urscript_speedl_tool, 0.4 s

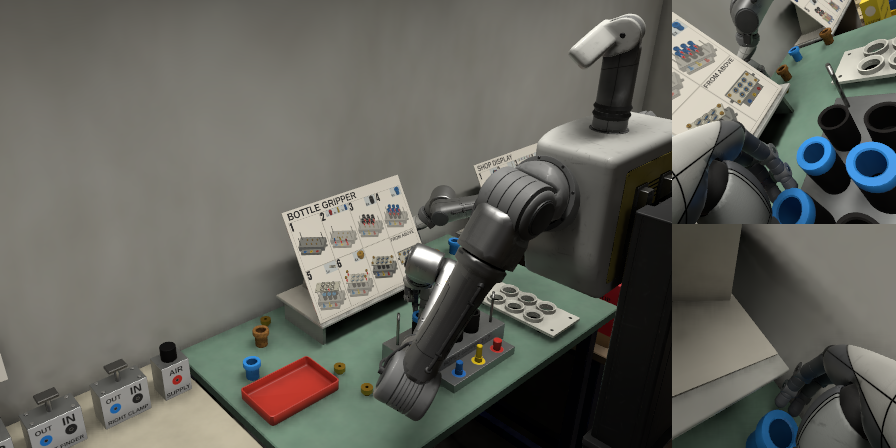R 212 968 1834, -1 100 0, -91 -1 41, 54, tips 13 16 134, 26 86 135, 7 86 135, -11 44 71. L 208 896 1386, 0 100 0, 1 0 -100, 33, tips 14 -23 135, 27 -73 135, 7 -73 135, -11 -46 64. Base. Camera 1016, 0 42 91, 100 1 0

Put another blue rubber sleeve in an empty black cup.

speedl(in_tool([-0.001, -0.001, -0.001, 0.00, 0.00, 0.00]), a=5) # right
rq_move(125) # right
set_thumb([0.000, 0.005, -0.001]) # right
set_index([0.000, -0.005, 0.000]) # right
set_middle([0.001, -0.004, 0.001]) # right
set_ring([0.000, 0.000, 0.000]) # right
speedl(in_tool([0.000, 0.000, 0.000, 0.00, 0.00, 0.00]), a=5) # left
rq_move(204) # left
set_thumb([-0.001, 0.004, -0.001]) # left
set_index([0.000, -0.003, 0.000]) # left
set_middle([0.000, 0.000, 0.000]) # left
set_ring([0.000, 0.000, 0.000]) # left
set_base([0.000, 0.000, 0.000])
